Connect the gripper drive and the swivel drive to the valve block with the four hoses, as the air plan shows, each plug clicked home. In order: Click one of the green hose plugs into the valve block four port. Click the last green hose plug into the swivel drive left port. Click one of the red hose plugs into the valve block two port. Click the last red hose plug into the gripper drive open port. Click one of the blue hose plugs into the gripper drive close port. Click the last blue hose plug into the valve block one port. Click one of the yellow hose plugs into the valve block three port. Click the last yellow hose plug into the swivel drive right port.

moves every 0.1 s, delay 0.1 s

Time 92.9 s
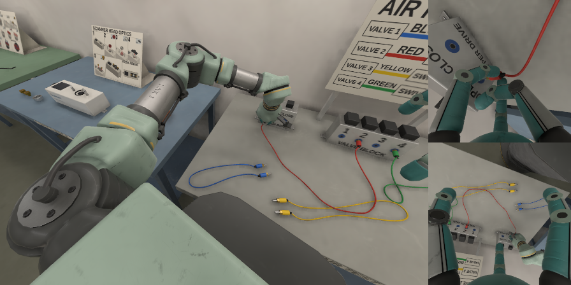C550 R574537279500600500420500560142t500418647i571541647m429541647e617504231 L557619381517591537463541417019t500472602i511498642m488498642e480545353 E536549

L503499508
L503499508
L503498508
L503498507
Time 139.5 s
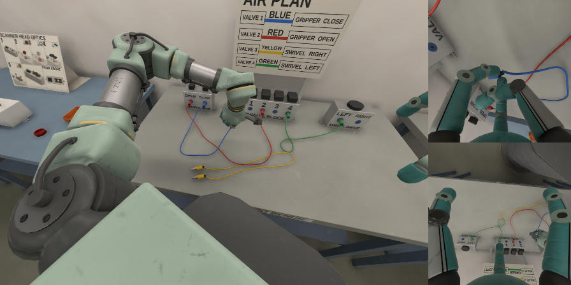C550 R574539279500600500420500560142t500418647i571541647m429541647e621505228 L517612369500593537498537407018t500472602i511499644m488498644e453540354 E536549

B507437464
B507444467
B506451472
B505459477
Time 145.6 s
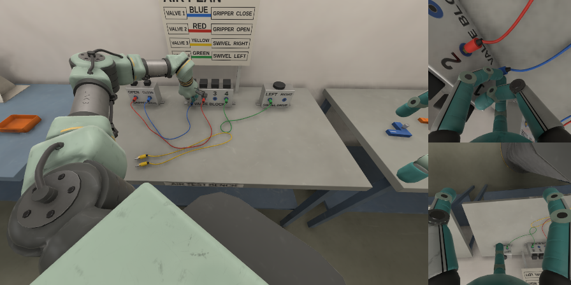C550 R574539279500600500420500560142t500418647i571541647m429541647e618505231 L470619422501592540498540408010t500472602i505500640m494500640e422548349 E536549

Lt500500498i512490506m487490506
Lm488490505
Li511492503m489492503
Li508495502m492495502
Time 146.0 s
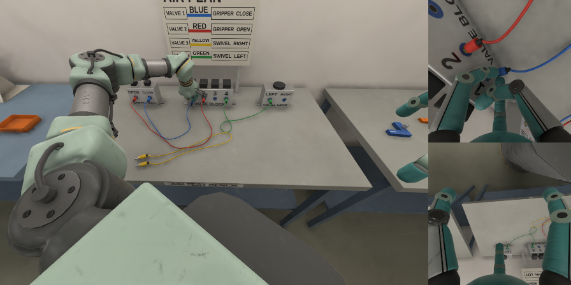C550 R574539279500600500420500560142t500418647i571541647m429541647e618505231 L470619422501592540498540408025t500472600i514492646m485492646e422548349 E536549

Lt500500501m496498501
Lm498499500
Lt500500502i501499500
hold
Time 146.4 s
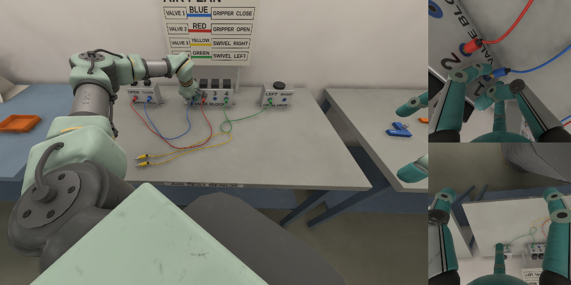C550 R574539279500600500420500560142t500418647i571541647m429541647e618505231 L470619422501592540498540408034t500472602i520488647m480489646e422548349 E536549

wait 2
L500495497
L500491495
L500484488
L500478479
L499473466
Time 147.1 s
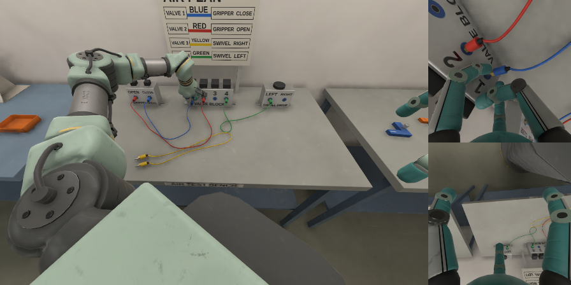C550 R574539279500600500420500560142t500418647i571541647m429541647e618505231 L470617421501592540498540408034t500472602i520488647m480489646e420547348 E536549

L499471455
L498474448
L498480447
L498488455
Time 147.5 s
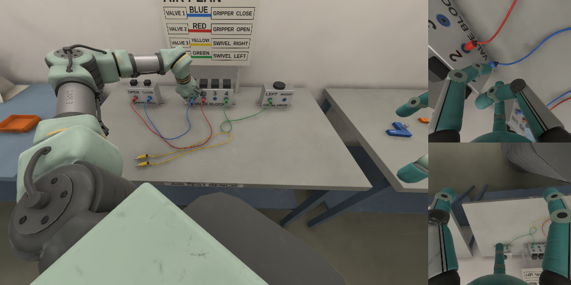C550 R574539279500600500420500560142t500418647i571541647m429541647e618505231 L470609408501591540498540409034t500472602i520488647m480489646e411544343 E536549

L499493466
L500497480
hold
hold
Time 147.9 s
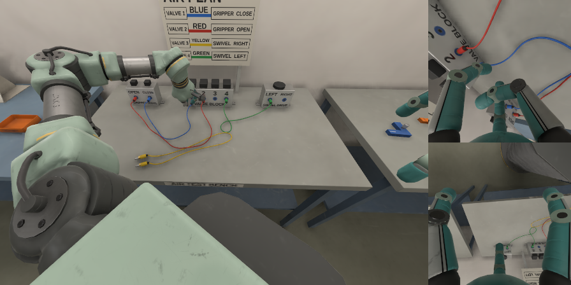C550 R574539279500600500420500560142t500418647i571541647m429541647e618506231 L469607398501592540498540408034t500472602i520488647m480489646e407545341 E536549

L500498498
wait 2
L500498498
L501498498
L505498495500503500500
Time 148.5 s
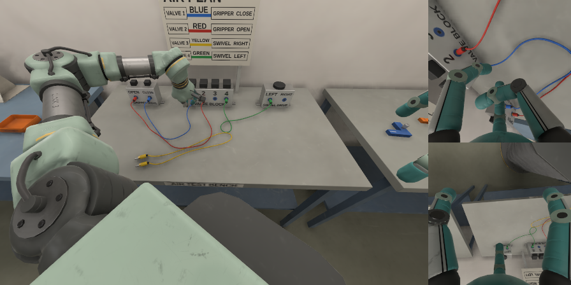C550 R574539279500600500420500560142t500418647i571541647m429541647e618506231 L469607397501592540498540408034t500472602i520488647m480489646e407545340 E536549

L510498490500506500500
L520497481499511500500
L530496473499516500500
L540496465499522500500
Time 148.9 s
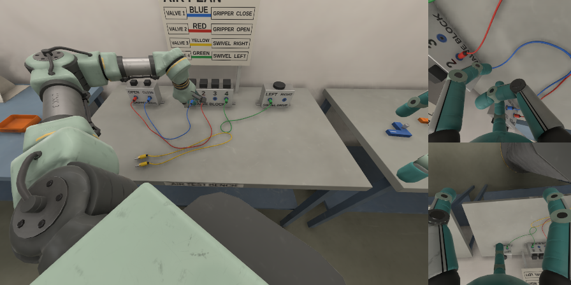C550 R574539279500600500420500560142t500418647i571541647m429541647e618506231 L473607394504592539492539408034t500472602i520488647m480489646e408544341 E536549

L547495459499527500500
L552495456499529501500
L553495454498530501500e526491514
L554496454498530501500e529489515
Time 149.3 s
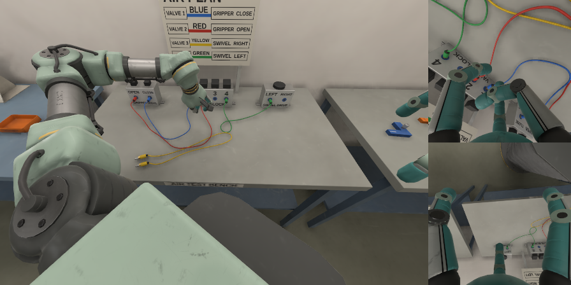C550 R574539279500600500420500560142t500418647i571541647m429541647e618505231 L488605382514592536466538414034t500472602i520488647m480489646e413543344 E536549

L554496454498530501500
L554495455499530500500
L555495455499530500500
L555495455499530501500
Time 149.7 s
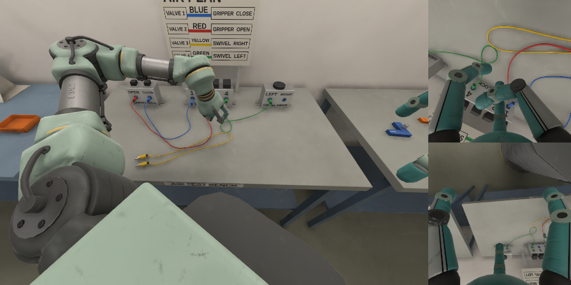C550 R574539279500600500420500560142t500418647i571541647m429541647e618505231 L503605369522593529443537427034t500472602i520488647m480489646e420540347 E536549

L554495456499530501500
L551496459499528501500
L545496463499524501500
L535497471499519501500
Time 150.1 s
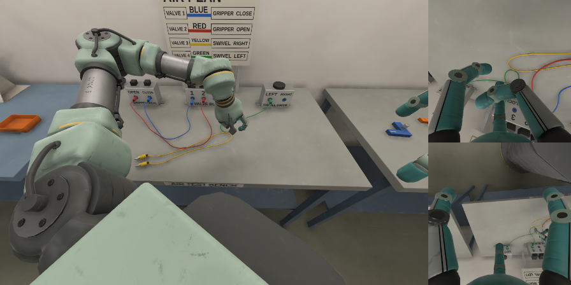C550 R574539279500600500420500560142t500418647i571541647m429541647e618505231 L522603354530594519420535451034t500472602i520488647m480489646e437537353 E536549

L524497479499513500500
L514497488499508500500
hold
hold
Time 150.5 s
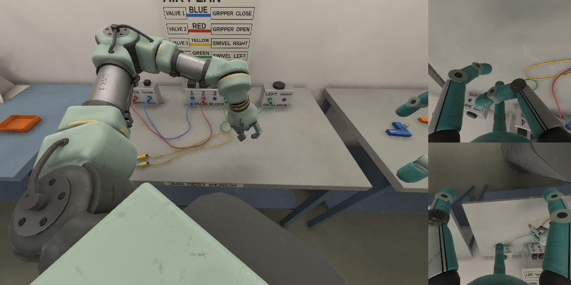C550 R574539279500600500420500560142t500418647i571541647m429541647e618505231 L530603348531594513413534463034t500472602i520488647m480489646e444536354 E536549

hold
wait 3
L499499499
hold
hold
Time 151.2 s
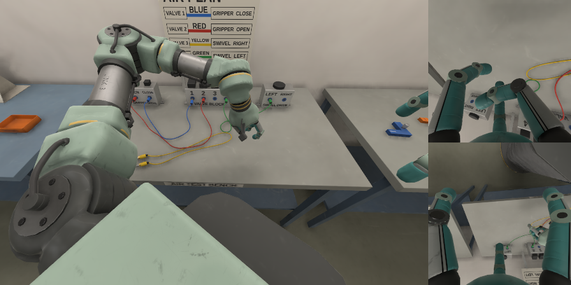C550 R574539279500600500420500560142t500418647i571541647m429541647e618505231 L530603348531594513413534464034t500472602i520488647m480489646e444536354 E536549

L499499499 B499502501
B496509505
B491519510
L496499500 B486529516
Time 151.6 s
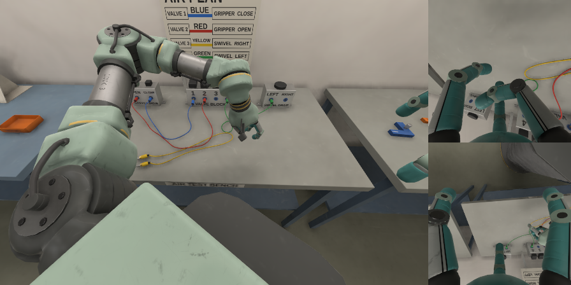C550 R573539279499600500420499560142t500418647i571541647m429541647e616505232 L529603348531594513413533464034t500472602i520488647m480489646e441536354 E536549

B481538521
B477546526
B474553529
B471559532
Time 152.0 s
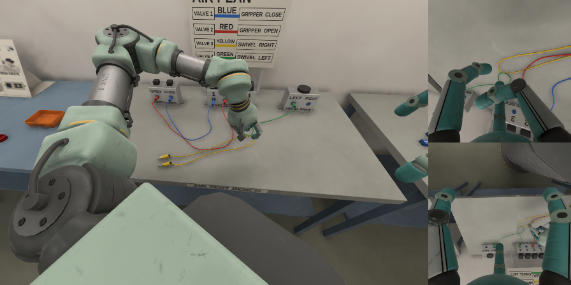C550 R573538279500600500420500560142t500418647i571541647m429541647e617505231 L529603348531594513413534464034t500472602i520488647m480489646e442536354 E536549

B469562534
B468564536
B468564537
B468564536
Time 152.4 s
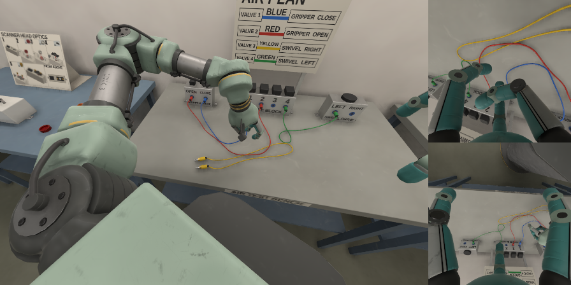C550 R574539279500600500420500560142t500418647i571541647m429541647e618505231 L530603347531594513413534464034t500472602i520488647m480489646e443536354 E536549

B469561534
B472556531
B475549527
B479542523
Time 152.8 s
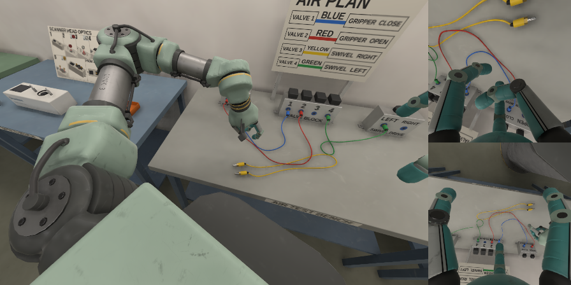C550 R574538279500600500420500560142t500418647i571541647m429541647e619505230 L531603347532594513413534464034t500472602i520488647m480489646e445536353 E537549

B484534519
B489524514
B494514508
hold
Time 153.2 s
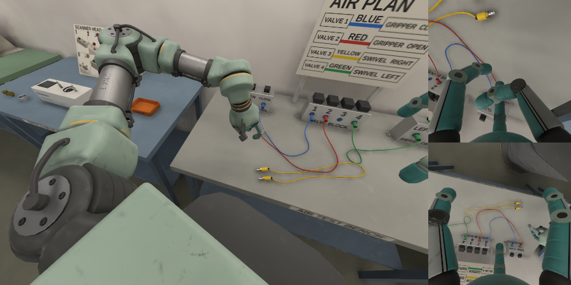C550 R575538279500600500420500560142t500418647i571541647m429541647e620506230 L531603348532594513413534464034t500472602i520488647m480489646e446536354 E537549

hold
hold
hold
hold
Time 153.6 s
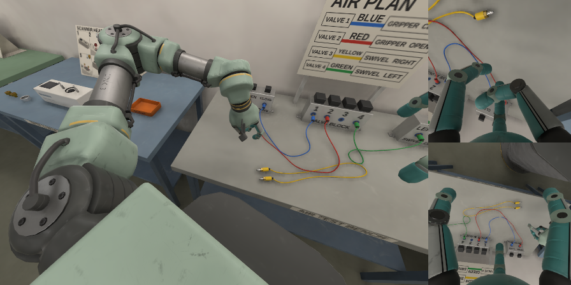C550 R574539279499600500420500560142t500418647i571541647m429541647e617505231 L530603348531594513413534464034t500472602i520488647m480489646e443536354 E536549

hold
hold
hold
hold
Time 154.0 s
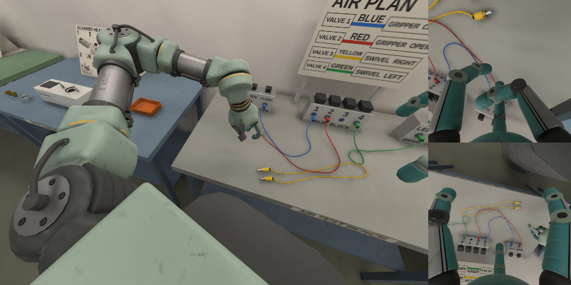C550 R574539279500600500420500560142t500418647i571541647m429541647e618505231 L530603348532594513413534464034t500472602i520488647m480489646e444536354 E536549

hold
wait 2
L500504499
L501511499
L502522499
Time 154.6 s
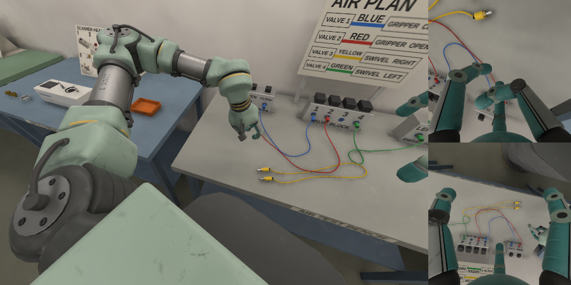C550 R574539279500600500420500560142t500418647i571541647m429541647e618505231 L530604348532594513413534464034t500472602i520488647m480489646e444537354 E536549

L503530499
L503535499
L502535499
L501529499
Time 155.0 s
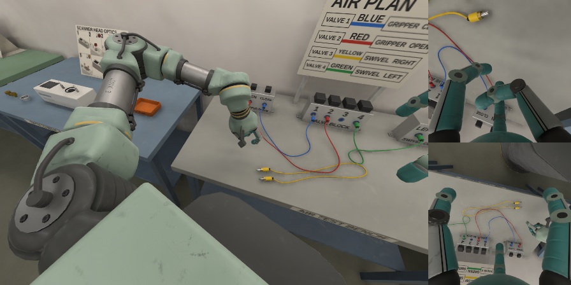C550 R574539279500600500420500560142t500418647i571541647m429541647e618505231 L531613348531594513413534464034t500472602i520488647m480489646e446543355 E536549

L500520498
L500510499
hold
L500500499
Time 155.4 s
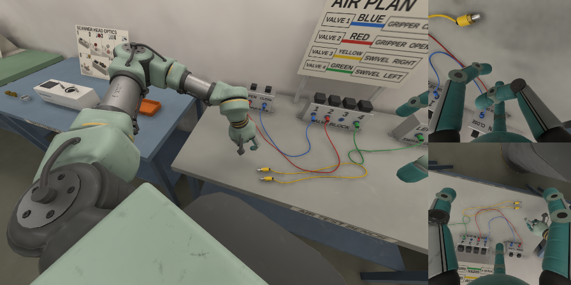C550 R574539279500600500420500560142t500418647i571541647m429541647e618505231 L531620348531594513413534464034t500472602i520488647m480489646e446546355 E536549

hold
hold
L500494499
L499488499
L500480499
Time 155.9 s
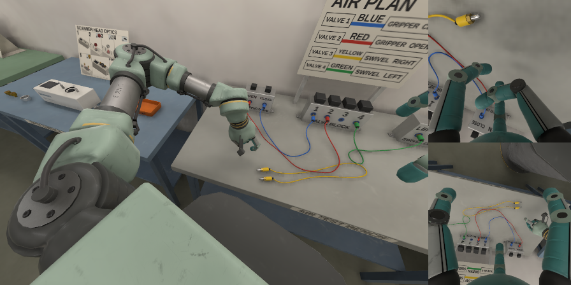C550 R574539279500600500420500560142t500418647i571541647m429541647e618505231 L531620348531594513413534464034t500472602i520488647m480489646e446545355 E536549

L500476499
L500476498
L499479498
L499486498
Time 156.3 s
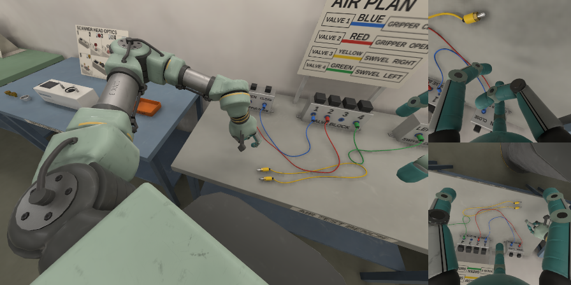C550 R574539279500600500420500560142t500418647i571541647m429541647e618505231 L531614348532594513413534464034t500472602i520488647m480489646e446542355 E536549

L500492499
hold
hold
hold
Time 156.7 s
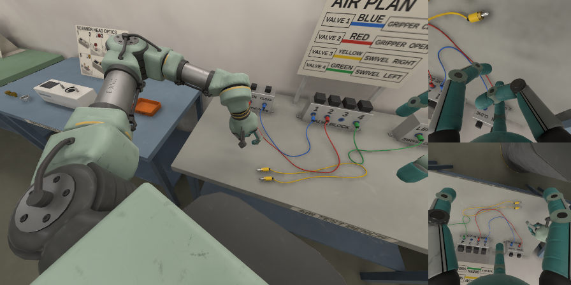C550 R574539279500600500420500560142t500418647i571541647m429541647e618505231 L531611348531594513413534464034t500472602i520488647m480489646e445541355 E536549

hold
L499504499
L499510499
L499517499501500500500
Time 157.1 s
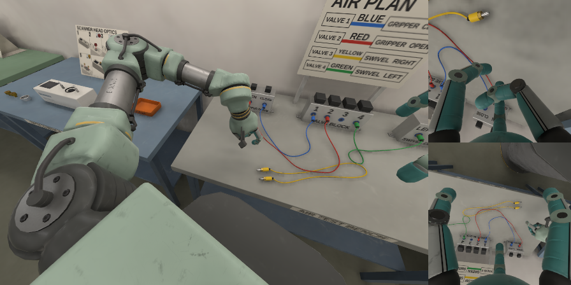C550 R574539279500600500420500560142t500418647i571541647m429541647e618505231 L531612348531594513413534464034t500472602i520488647m480489646e445541355 E536549

L500521499
L500521498
L500518498
L500511499
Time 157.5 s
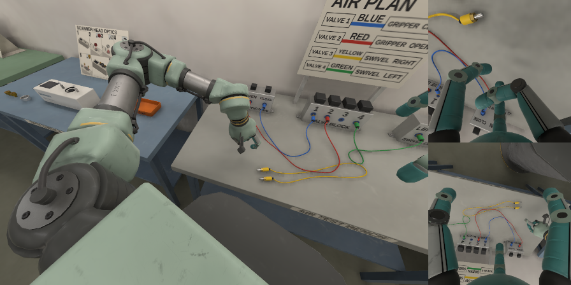C550 R574539279500600500420500560142t500418647i571541647m429541647e618505231 L531619348531594513413534464034t500472602i520488647m480489646e446545355 E536549

hold
hold
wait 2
L497496503500498499500
L493492508500495499500
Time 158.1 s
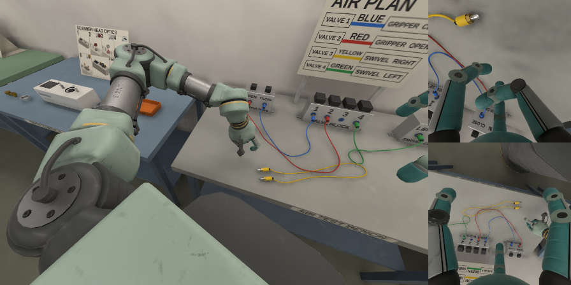C550 R574539279500600500420500560142t500418647i571541647m429541647e618505231 L531620348531594513413534464034t500472602i520488647m480489646e447546356 E536549

L487485516501489498500
L481480524501483498500
L475477533502476498500
L470478541502472498500
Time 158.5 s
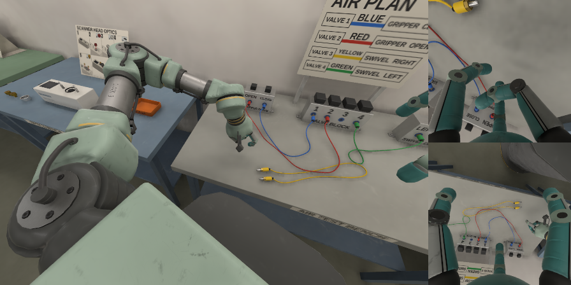C550 R574539279500600500420500560142t500418647i571541647m429541647e618505231 L527616353531593518419536454034t500472602i520488647m480489646e440544354 E536549

L466482547502468497500
L464488550503466497500
L463492551503465498500
L464495552504465498500
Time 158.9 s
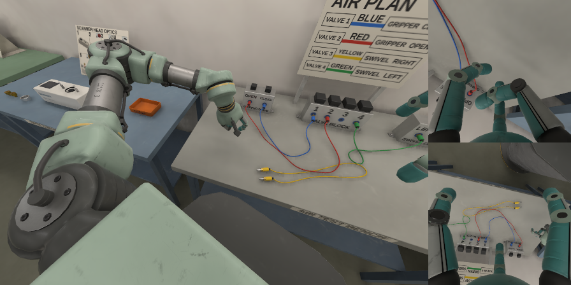C550 R574539279500600500420500560142t500418647i571541647m429541647e618505231 L518611367527592528437539433034t500472602i520488647m480489646e433543353 E536549

L464495553504465498500
L465494552504465499500
L467492548504467499500
L472490542504471500500
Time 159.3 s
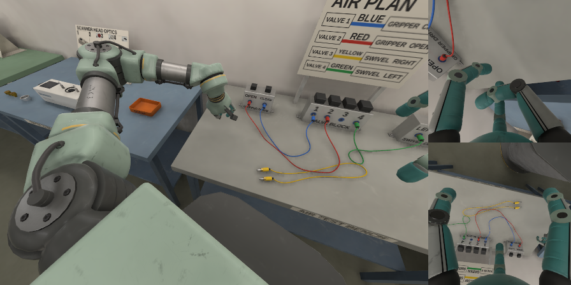C550 R574539279500600500420500560142t500418647i571541647m429541647e618505231 L506610384516590540467543416034t500472602i520488647m480489646e428544351 E536549

L478491533503478500500
L485492523503484500500
L491495513
L496496505501495500500
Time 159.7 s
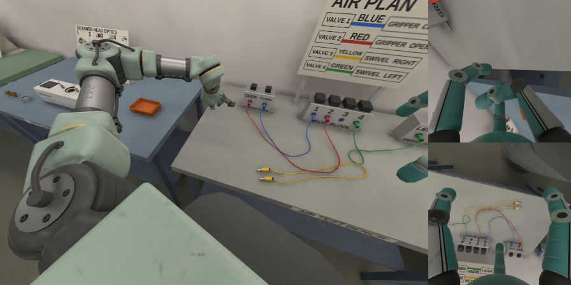C550 R574539279500600500420500560142t500418647i571541647m429541647e618505231 L498608396504589545491545411034t500472602i520488647m480489646e428543351 E536549

hold
hold
hold
hold
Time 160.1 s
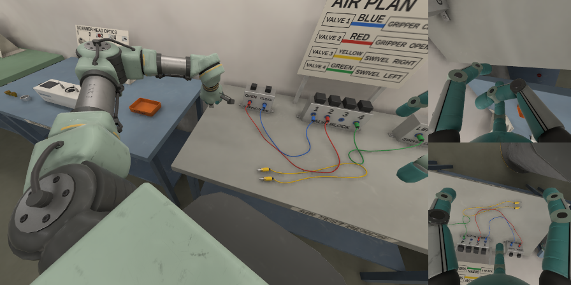C550 R574539279500600500420500560142t500418647i571541647m429541647e618505231 L497607398502589546495546411034t500472602i520488647m480489646e429543351 E536549

hold
hold
L501498498
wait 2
B501498499
B504491495
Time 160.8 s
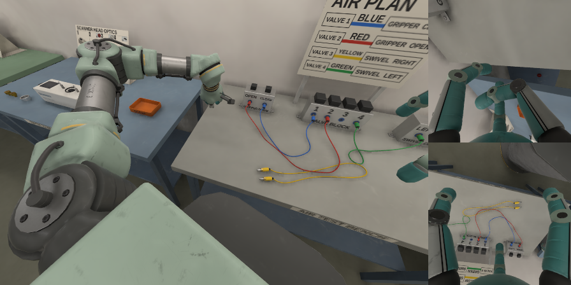C550 R574538279500600500420500560142t500418647i571541647m429541647e618505231 L497607398502589546495546411034t500472602i520488647m480489646e429543351 E536549

B509481490
B513471485
B517461480
B521453475
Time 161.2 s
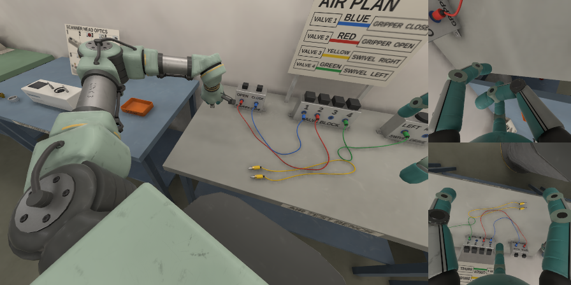C550 R575539279500600500420500560142t500418647i571541647m429541647e620506230 L499607397503589546495546411034t500472602i520488647m480489646e431543351 E537549

B524445471
B526440468
B528436466
B529434465
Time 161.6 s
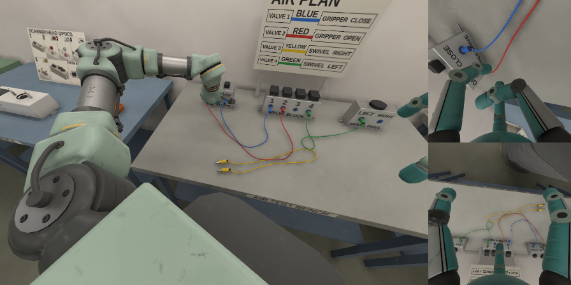C550 R574539279500600500420500560142t500418647i571541647m429541647e618506230 L498607398502589546495546411034t500472602i520488647m480489646e430543351 E536549

B528434465
B528435465
B527438467
B525442469
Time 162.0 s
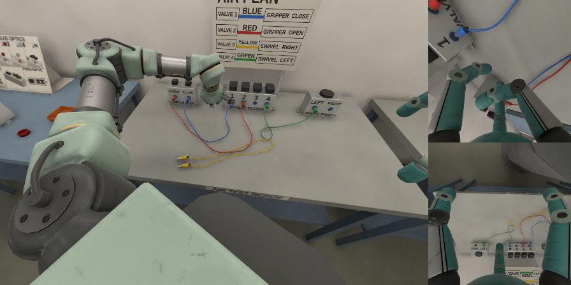C550 R574539279500600500420500560142t500418647i571541647m429541647e614505233 L497607398502589546495546411034t500472602i520488647m480489646e423543351 E536549

B522449473
B519457477
B515466482
B511476487
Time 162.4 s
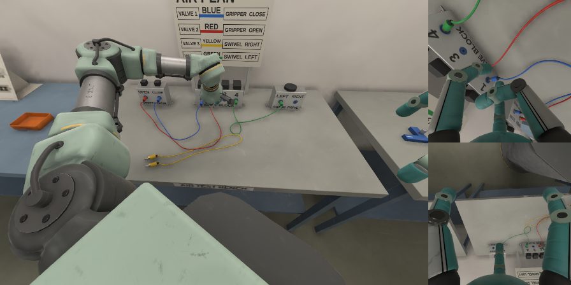C550 R573539279499600500420499560142t500418647i571541647m429541647e616505231 L496607398502589546495546411034t500472602i520488647m480489646e427543351 E536549

B507486493
hold
hold
hold
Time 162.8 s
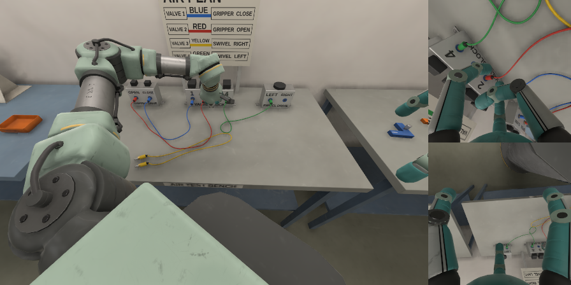C550 R573539279500600500420500560142t500418647i571541647m429541647e617505231 L496607398502589546495546411034t500472602i520488647m480489646e428543351 E536549

hold
hold
hold
hold
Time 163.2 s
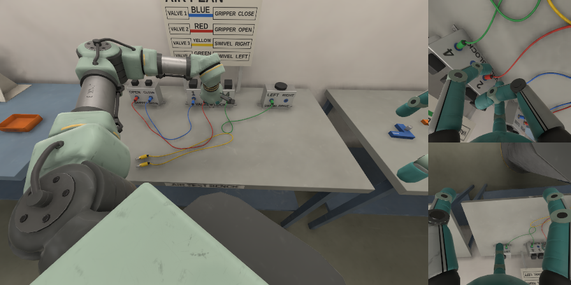C550 R574539279500600500420500560142t500418647i571541647m429541647e618505231 L497607398502589546495546411034t500472602i520488647m480489646e429543351 E536549

hold
hold
L494499502
L488499505
